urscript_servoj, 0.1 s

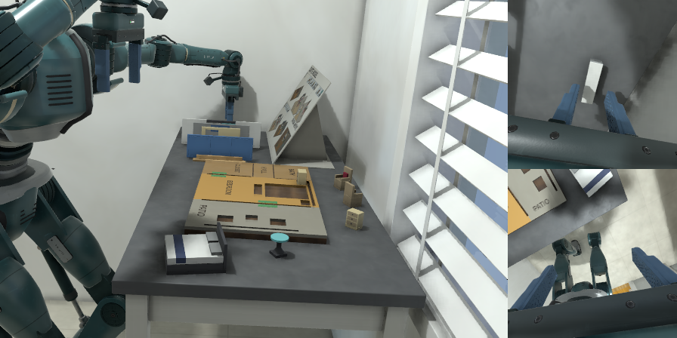R joints 109 41 -65 116 -58 115 -95, 316 -156 323, 0 0 -100, 0 -100 0, 110. L joints 86 87 -95 37 -83 84 -26, 266 779 65, 1 0 -100, -41 91 0, 38. Torso joints 330. Base. Camera 782 -1061 487, -21 93 -31, 97 24 7
servoj([1.9088, 0.7234, -1.1374, 2.0262, -1.0053, 2.0097, -1.6515]) # right
rq_move(0) # right
servoj([1.5005, 1.5148, -1.6586, 0.6517, -1.4441, 1.4677, -0.4509]) # left
rq_move(167) # left
set_torso([0.330])
set_base([0.000, 0.000, 0.0000])

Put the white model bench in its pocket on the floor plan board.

servoj([1.4809, 1.5164, -1.6674, 0.6580, -1.4237, 1.4451, -0.4488]) # left
set_base([0.000, 0.000, 0.0001])
